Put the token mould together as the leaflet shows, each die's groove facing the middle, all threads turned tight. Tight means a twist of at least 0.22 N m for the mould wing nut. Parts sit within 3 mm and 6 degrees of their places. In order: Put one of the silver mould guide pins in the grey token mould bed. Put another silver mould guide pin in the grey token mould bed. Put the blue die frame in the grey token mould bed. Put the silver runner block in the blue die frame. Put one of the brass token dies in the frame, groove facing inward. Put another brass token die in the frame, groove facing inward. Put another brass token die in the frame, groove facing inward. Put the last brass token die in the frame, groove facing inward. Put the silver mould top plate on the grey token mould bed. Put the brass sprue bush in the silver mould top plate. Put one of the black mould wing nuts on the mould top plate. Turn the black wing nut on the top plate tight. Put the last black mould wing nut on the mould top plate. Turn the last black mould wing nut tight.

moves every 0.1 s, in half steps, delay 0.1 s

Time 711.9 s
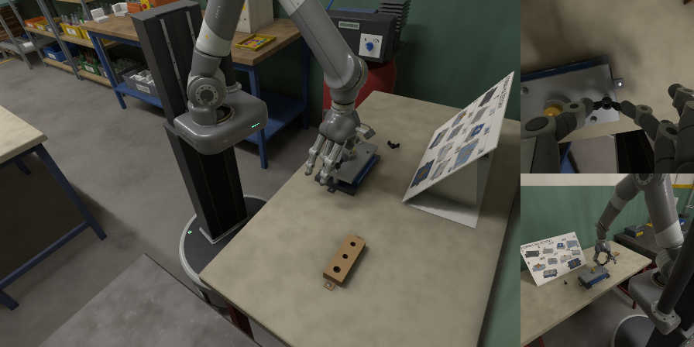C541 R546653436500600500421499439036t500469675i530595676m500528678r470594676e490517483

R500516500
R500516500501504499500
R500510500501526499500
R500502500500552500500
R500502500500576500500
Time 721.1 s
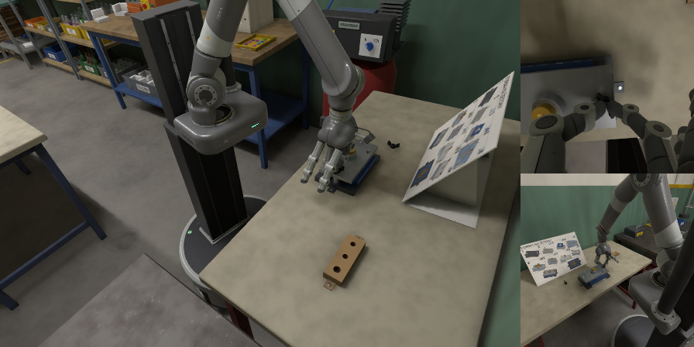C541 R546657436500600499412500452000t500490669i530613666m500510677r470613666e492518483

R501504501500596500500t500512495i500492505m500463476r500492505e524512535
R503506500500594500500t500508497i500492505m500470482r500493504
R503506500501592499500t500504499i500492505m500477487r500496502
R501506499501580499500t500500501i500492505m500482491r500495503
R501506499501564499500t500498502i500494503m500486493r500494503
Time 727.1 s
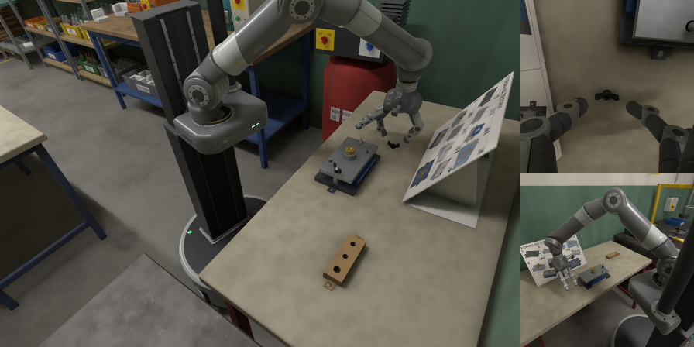C541 R605668480500600500420500560056t500460676i530624657m500538678r470623659e523545465

R500524500
R499518499
R499510499
hold
hold
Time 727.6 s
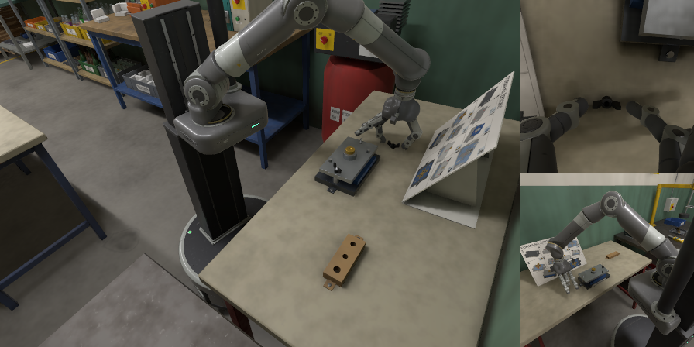C541 R605672480500600500420500560056t500460676i530624657m500538678r470623659e524547464

R500500500t500504500m500496500r500502498
R500502500t500511500m500489500
R500502500t500504499i500499501m500494499r500501499
Rt500502500i500501500m500498500r500503497
R500500500t500501500m500499500r500503497
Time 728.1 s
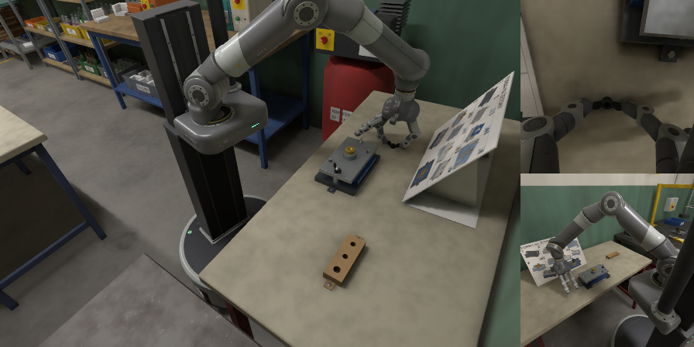C541 R605672480500600500420500560043t500465676i530624657m500531678r470622660e524548464

Rt500507499i500497503m500490498r500501499
Rt500503500i500499500m500497500r500503497
R500496500t500501500
R496474498500504500500t500506499i500500499m500491498r500502498
R490450498500512500500t500512496i500498502m500482494r500498502
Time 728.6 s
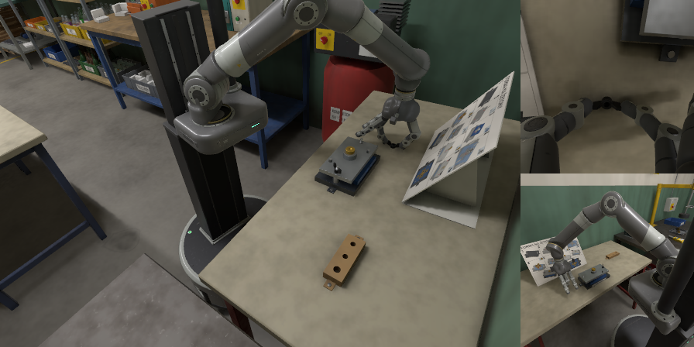C541 R605670480500600500420500561039t500467676i530619662m500529678r470620661e523546465

R479426495501524499500t500514496i500495504m500479493r500494505
R471414491500538500500t500515496i500494505m500478493r500493506
R461420489500548500500i500493505r500492506
R457436491500554500500i500494504r500494504
R455456489501556501500r500495503e455458522
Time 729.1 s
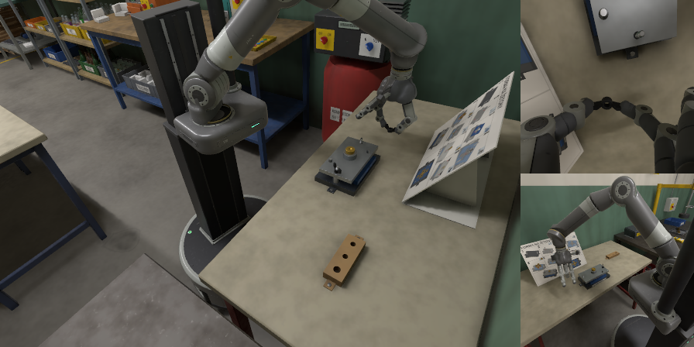C541 R596650478502600500449501586036t500469675i530608670m500528678r470611668e510531467

R454472488500556503500r500496503
R455486486500554503500i500502498r500494503
R455496486500554500500
R455502486500556500500r500499500
R455506489501556501500
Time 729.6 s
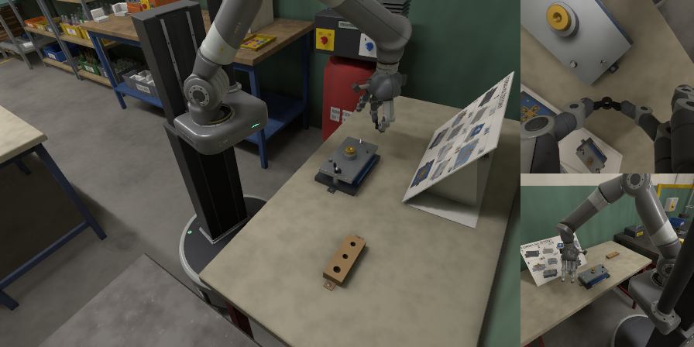C541 R584646474501600499500501600036t500469675i530602674m500528678r470599675e500523472

R455510489501554501500
R457514488499552501500
R464514490499544501500
R473512494500534500500
R485508495500518500500
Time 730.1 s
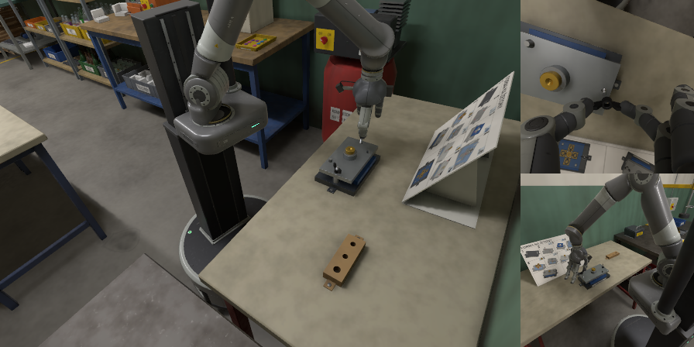C541 R573649471501600499544500590036t500469675i530602674m500528678r470600675e494520474

hold
hold
hold
R500504500501500501500
R501510499
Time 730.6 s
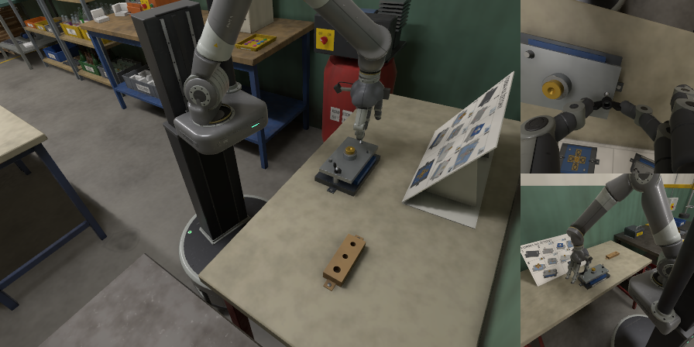C541 R573650471500600499546500589036t500469675i530602674m500528678r470600675e495520474

R501512499
R500512500
R499514501
R500514500
R500516500
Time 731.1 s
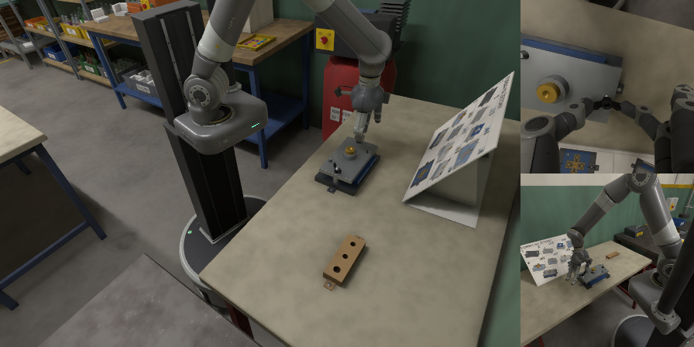C541 R573654471500600500546500589036t500469675i530602674m500528678r470600675e497521473

R500514500500506500500
R500508500500528500500
R500502500500552500500
R500502500499576499500
R501502499499592499500
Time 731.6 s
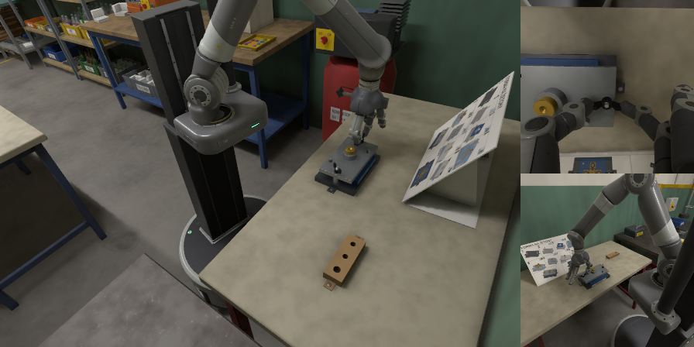C541 R573656471500600499576500565036t500469676i530602674m500528677r470601675e498522476

R500500500501592499500
R500500500501582499500
R500500500500550500500
hold
R500502500500502500500
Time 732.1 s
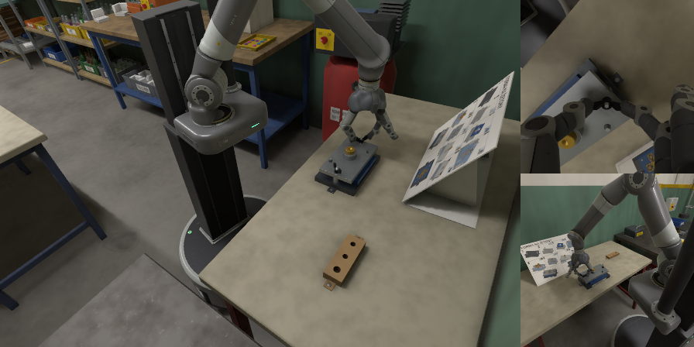C541 R573656471500600500599500513036t500469676i530602674m500528678r470601675e499522479

hold
hold
R500498500t500511497i500505497m500484495r500506497
Rt500504499i500502499m500494499r500502499
R500496500t500499500i500501500m500501500r500499500
R501496499500494500500t500498500m500502500
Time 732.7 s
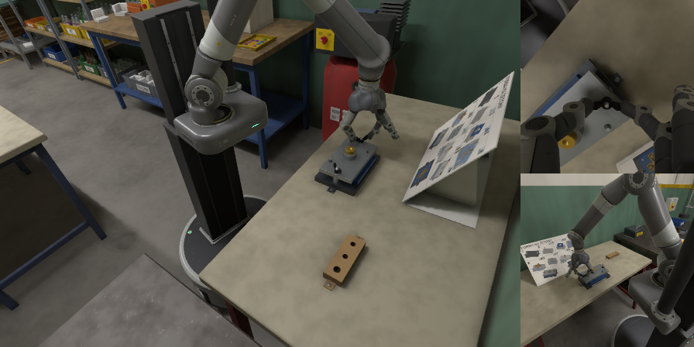C541 R573656471500600500599500513038t500468676i530603673m500529678r470604673e498522479

R503500497501462501500t500497500i500499500m500503500r500498501e502502496
R503502494501428501500t500496500i500498501m500504500
R506500497500412500500t500493500i500511493m500507500r500512493
R506498503500410500500t500495500i500516490r500515490
R505498514500418500500t500497500i500512492r500511493
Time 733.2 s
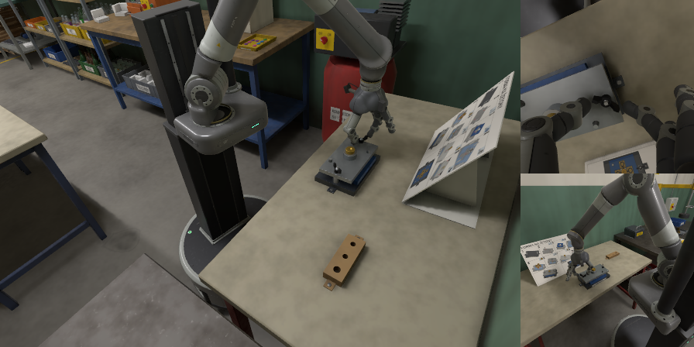C541 R574655471500600500578500563050t500462676i530607671m500535678r470607671e499522475

R502500523500434500500i500507494r500512491
R484502533500460500500i500505496
R472502544500482500500i500505495r500507494
R487500555500492500500i500506495r500506495
R511500554500496500500i500505496
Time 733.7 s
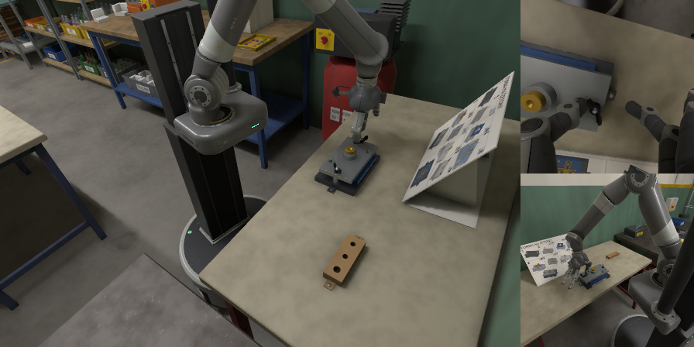C541 R571656479500600500543500590055t500459676i530616664m500537678r470621660e497521476

R538500539500496500500t500502500
R552500515500494500500i500505496
R552500489501494501500t500503500i500505495
R540500464500494500500i500504496
R514500444501494499500i500504496
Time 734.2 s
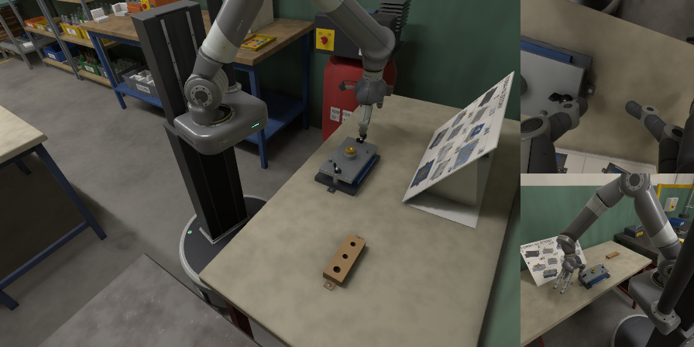C541 R582656484499600500539500592053t500461676i530621660m500537678r470624657e505526476

R485500441501494499500i500503497
R458500457500494500500t500499500
R443500481500494500500t500498500
R444500513500494500500i500503497
R454500536500494500500t500497500i500503497
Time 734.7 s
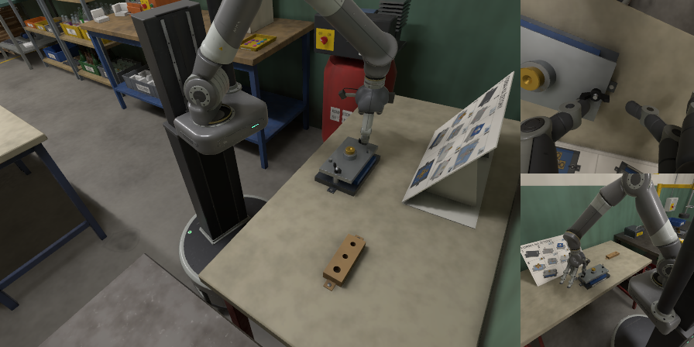C541 R574656474500600500533500594052t500462676i530619662m500537678r470624657e498522473

R479502554499494501500i500503497
R506500557499494501500i500507494
R532502544500494500500e526512520
R551500524500494500500i500508493
R553500496500494500500t500503500i500503497
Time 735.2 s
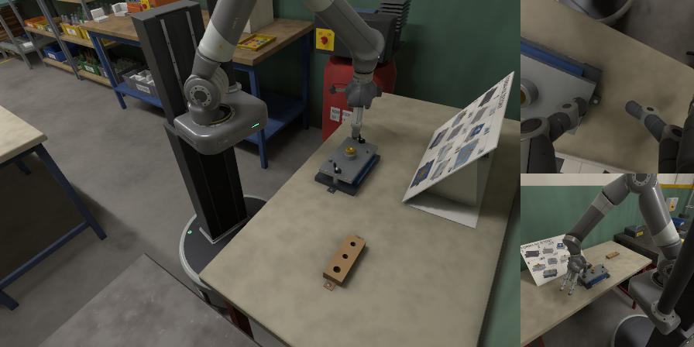C541 R576656487499600500527501596056t500458676i530624658m500537678r470624657e501523477

R546500467500494500500
R520500447501492499500
R493500442501492499500
R466500453500494500500
R446500473500494500500t500498500
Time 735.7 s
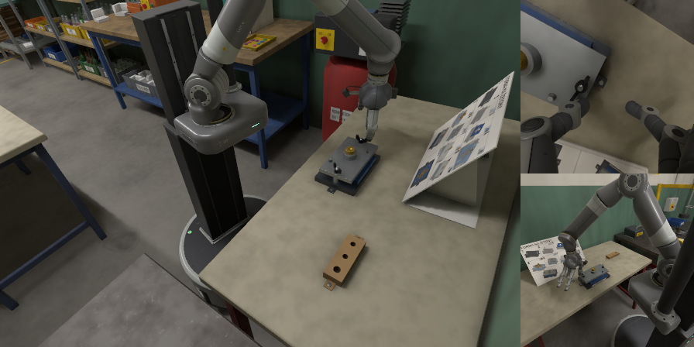C541 R580656476499600500521500598052t500462676i530625657m500537678r470624657e502525472

R442500504500494500500
R449500530500494500500t500497500
R472502550500494500500
R498500558500496500500
R527500548500494500500
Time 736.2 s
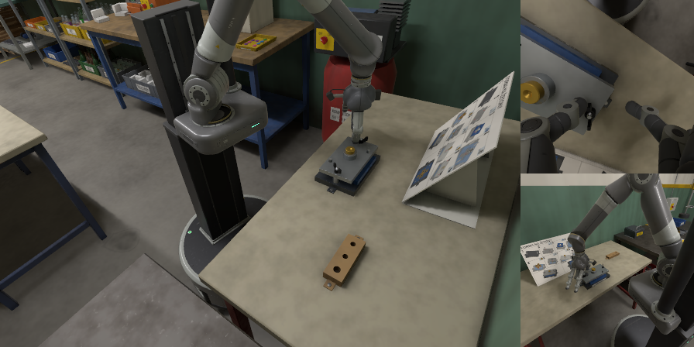C541 R568656482500600500515500599056t500458676i530625657m500537678r470624657e496521475

R548500529500494500500t500502500
R552500501500494500500t500503500
R549500474500494500500t500503500
R527500452500494500500t500502500
R502502439500494500500
